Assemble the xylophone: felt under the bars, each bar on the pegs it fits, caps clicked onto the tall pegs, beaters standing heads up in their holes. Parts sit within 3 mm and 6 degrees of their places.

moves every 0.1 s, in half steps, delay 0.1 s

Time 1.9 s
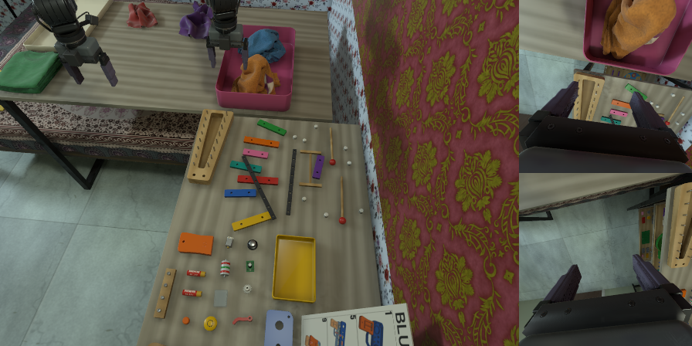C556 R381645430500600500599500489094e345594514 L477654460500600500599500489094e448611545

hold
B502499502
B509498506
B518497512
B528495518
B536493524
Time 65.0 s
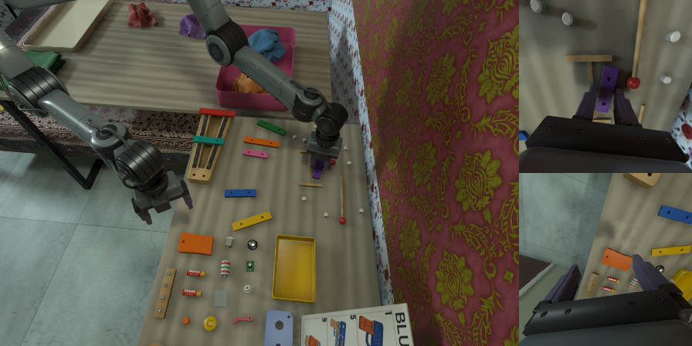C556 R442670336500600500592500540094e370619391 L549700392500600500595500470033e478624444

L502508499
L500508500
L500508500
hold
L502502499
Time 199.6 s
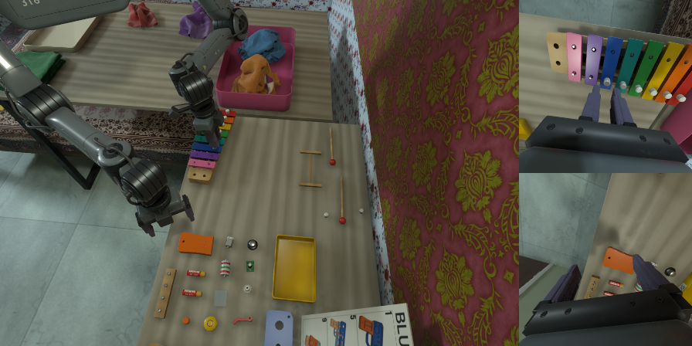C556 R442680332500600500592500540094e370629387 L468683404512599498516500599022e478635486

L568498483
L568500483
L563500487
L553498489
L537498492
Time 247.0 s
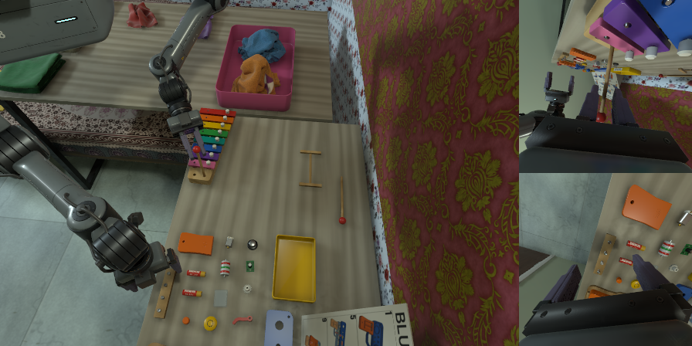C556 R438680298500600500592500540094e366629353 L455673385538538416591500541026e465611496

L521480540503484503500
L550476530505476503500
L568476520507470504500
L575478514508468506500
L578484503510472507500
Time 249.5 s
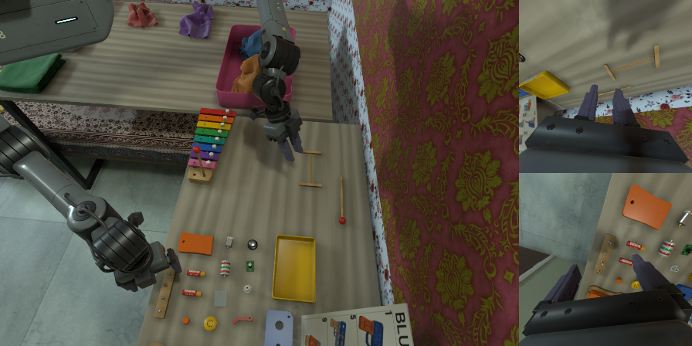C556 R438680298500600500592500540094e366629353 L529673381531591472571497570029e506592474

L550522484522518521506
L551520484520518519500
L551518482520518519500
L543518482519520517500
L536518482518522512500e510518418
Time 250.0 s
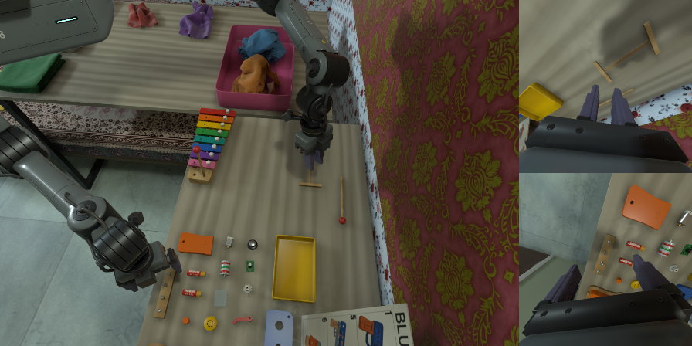C556 R438680299500600500592500540094e366629354 L543679377509599487583500556025e512597453

L532518487519524507500e511504422
L528518490520526505500e511500426
L526520489519528503500e509500427
L526518489519528503500e504496424
L526518491519528503500e499492421
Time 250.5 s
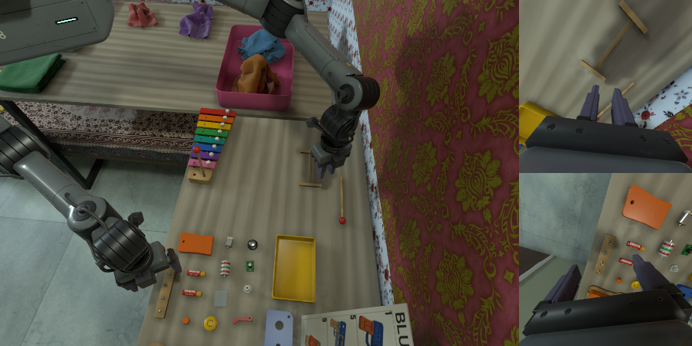C556 R438680299500600500592500540094e366629353 L550685374502600504594497533025e515598432

L526518491518528503500e496490418
L526518491518526503503e491490415
L526518491519526503500
L525516491517524501500
L521512492513520501496
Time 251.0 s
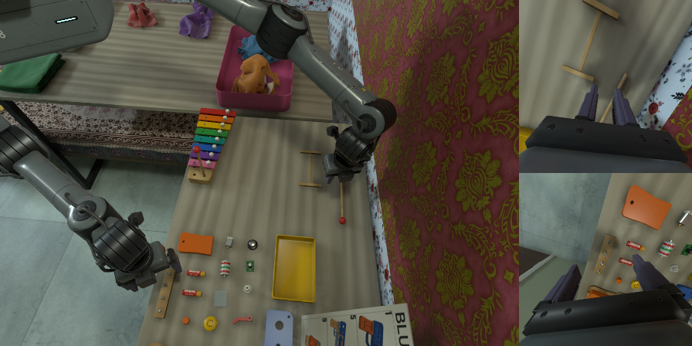C556 R438680298500600500592500540094e366629353 L558690371501598520600497507028e512595407

L530508489510516497500e468486414
L523508492510516499500e463480411
L508514498511516503506e476488451
L506516498511516503500e494504493
L511514503511512501500e500512506
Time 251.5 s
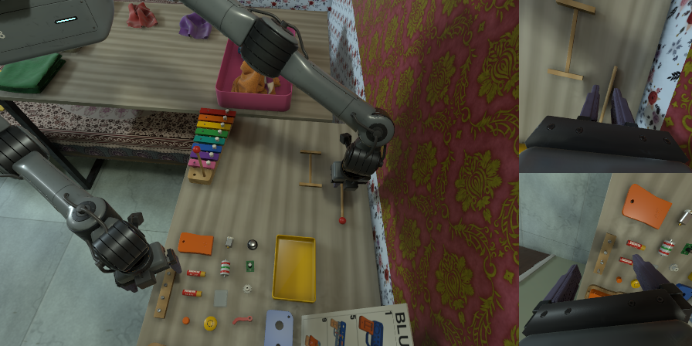C556 R438680298500600500592500540094e366629353 L562692369504596529600499491024e505592391

L512508499508510500500e498512507
L507506496506508500500e497510505
L504504499
hold
hold
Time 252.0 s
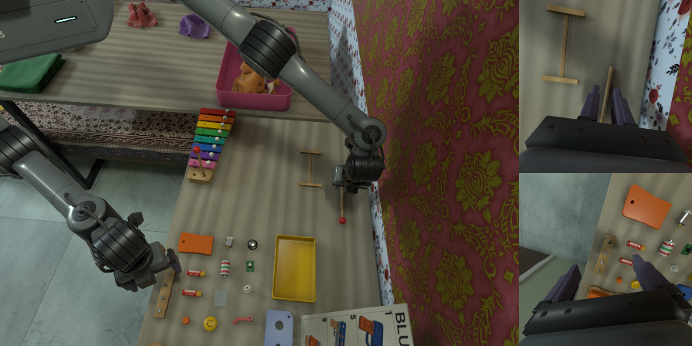C556 R438680299500600500592500540094e366629353 L564694369505594534599500485024e505594392

hold
B502499500
B511494500
B522487500
B530482500
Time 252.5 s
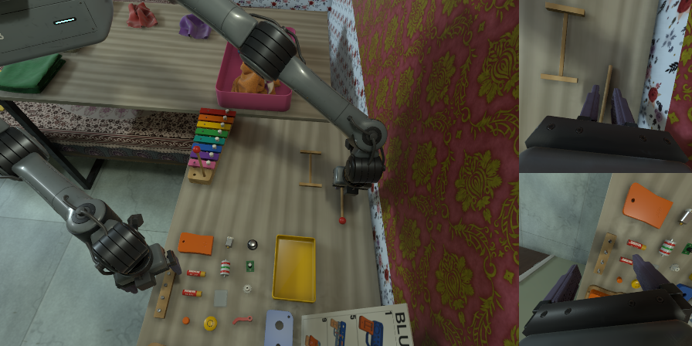C556 R438681294500600500592500540094e365629348 L563694365505594534599500485024e504594387

B529483500
B518490500
hold
hold
hold
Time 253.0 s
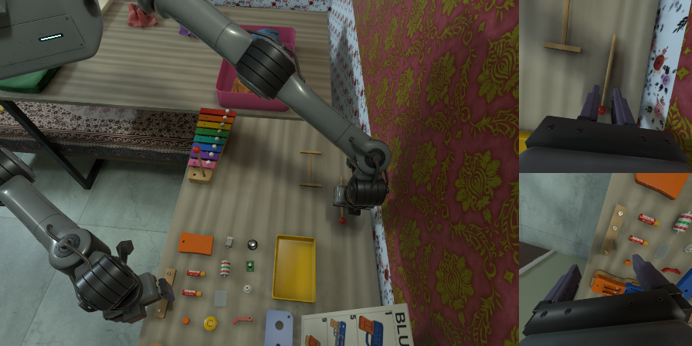C556 R437680284500600501592499540094e364629339 L562694355505594534599500485024e503594377

hold
hold
hold
hold
L500502500
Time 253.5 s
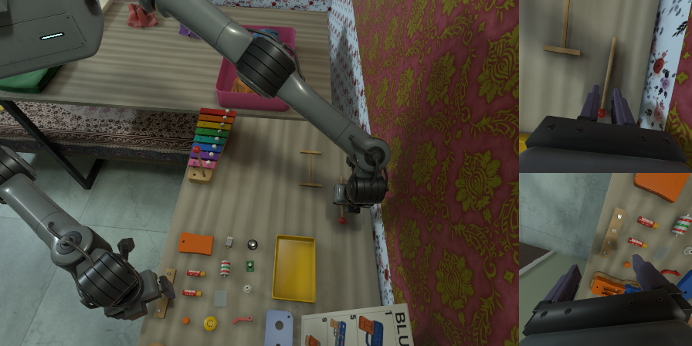C556 R436680284500600500592500540094e364629339 L562694355505594534599500485024e503594377

L500504500
L500508500e501512510
L501510502e499516513
L501510504e498512509
L502510501e497510505
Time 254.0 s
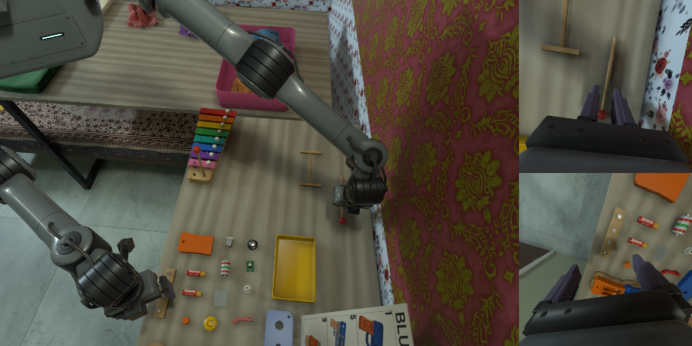C556 R436680284500600500592500540094e364628339 L562696355505594534599500485024e503596379

L502512499e497512505
L501512502e497512505
L501512502e497510503
L502512499500502500500e495510504
L499512498e495510504
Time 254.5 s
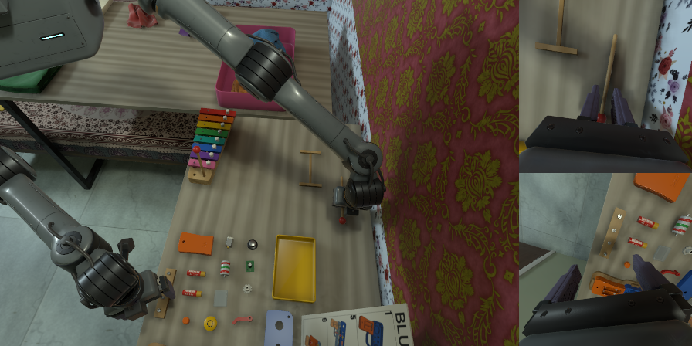C556 R437680284500600500592500540094e364629339 L563699355505594534599500485024e502599380

L500512500e495510504
L501512502e495512504
L500510500e495512505
L499508498e495512505
Le497510505
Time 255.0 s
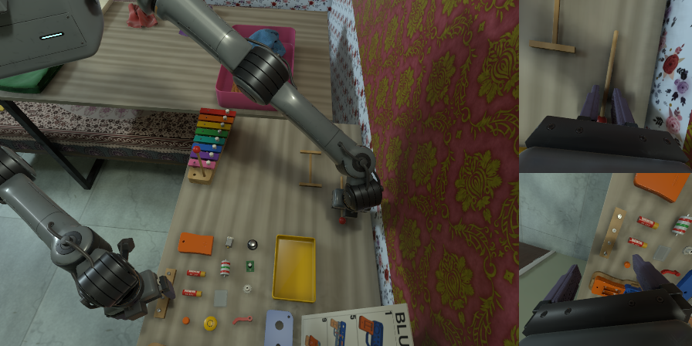C556 R436680284500600500592500540094e364628339 L563702355505594534599500485024e501602381

L501502502
hold
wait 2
L500500500500500500476
hold
hold
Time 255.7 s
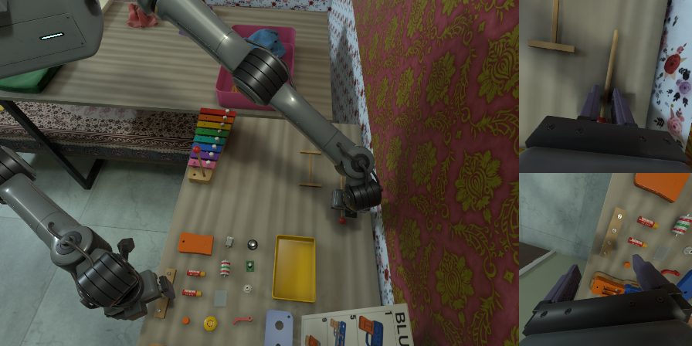C556 R436680284500600500592500540094e364629339 L563702355505594534599500485024e501603382

L499500498
hold
hold
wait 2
R500498500 L500498500
R500488500e500488500 L500488500e500488500
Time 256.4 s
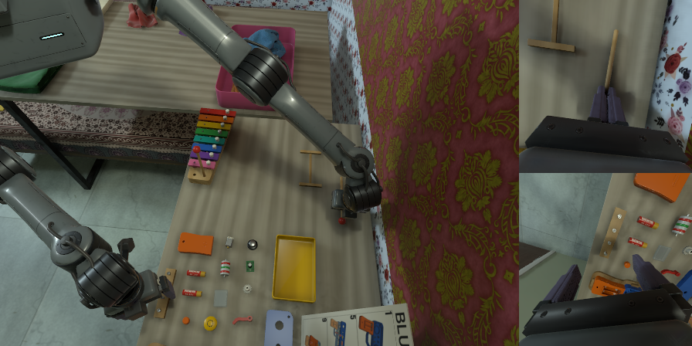C556 R436680284500600500592500540094e364629339 L562702355505594534599500485006e501603382

R500470500e500470500 L501472502e500472500
R502456499e500460500 L502456499e501460502
R502450499e500458500 L500448500e504458505
R500452500e500460500 L498452501e503458503
R500458500e500460500 L498460501e500460500
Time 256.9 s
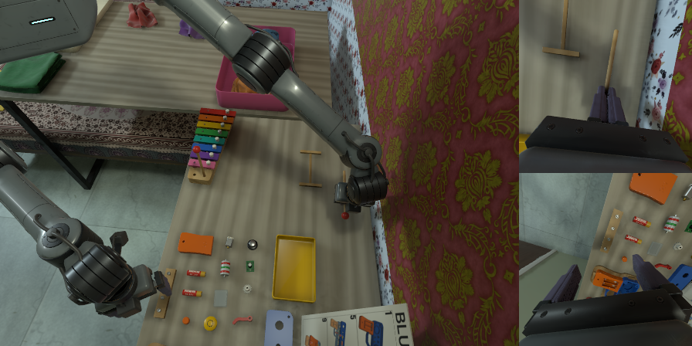C556 R437668284500600500592500540094e364619339 L563690355505594534599500484006e501593383

R498464501e500460500 L500464500e499460498
R500472500e500460500 L500472500e495462495
R500488500e500476500 L500486500e495478495
hold
hold
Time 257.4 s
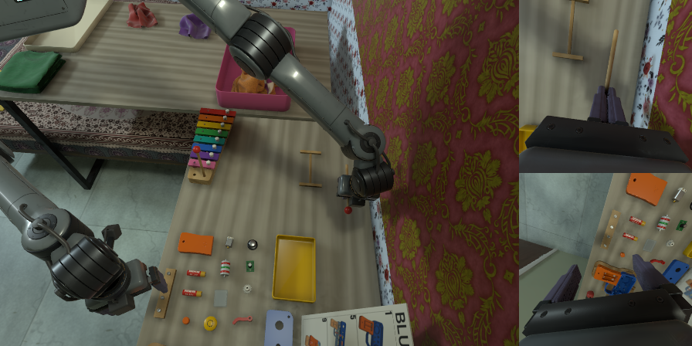C556 R436663284500600500592500540094e364611339 L562685355505594534599500485006e500585382

hold
hold
L496498499498496499500e502508514
L492496502493490498500e504518528
L488494508491484496500e502530545
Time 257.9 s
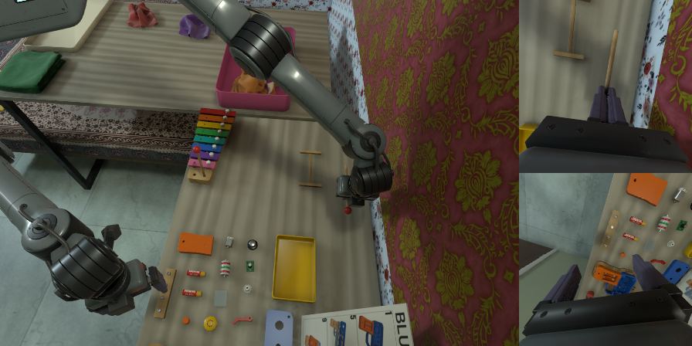C556 R436663284500600500592500540094e364611339 L562684355505595532599499488006e501588385

L484490509488478495500e499538554
L480488510484474496500
L479488508482474495500
L480488510484472494500
L480488510484472494500
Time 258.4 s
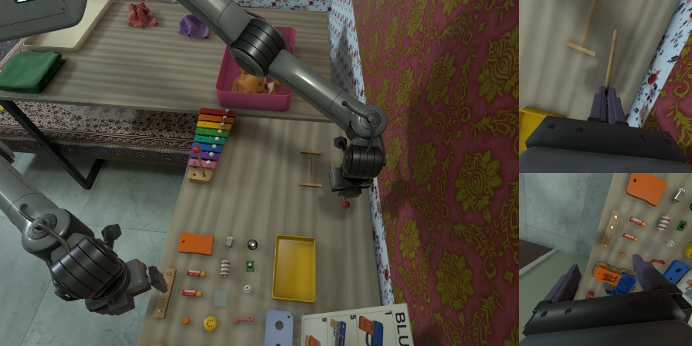C556 R436663284500600500592500540094e364611339 L557681357505598519599493512006e498598400

L480486510482472495500
L480486510482472495500
L480486510484472494500e460542528
L479486508484472494500e450546520
L479488508484472494500e442544516
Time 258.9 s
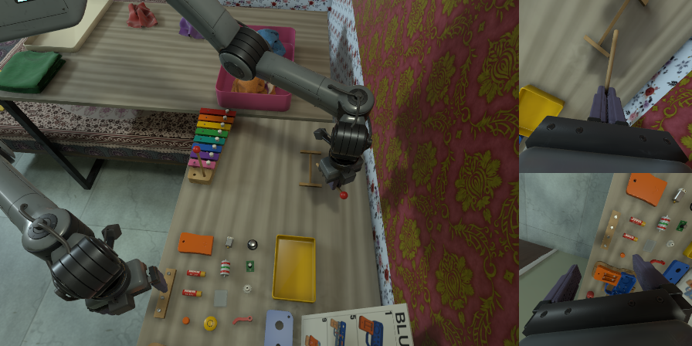C556 R436663284500600500592500540094e364611339 L551677360508600504591491540006e488610409

L482488509484474494500e439542513
L482488509483474492500e436540510
L482486511483472492500e436538510
L482486509484472494500e443530512
L484486509484472494500
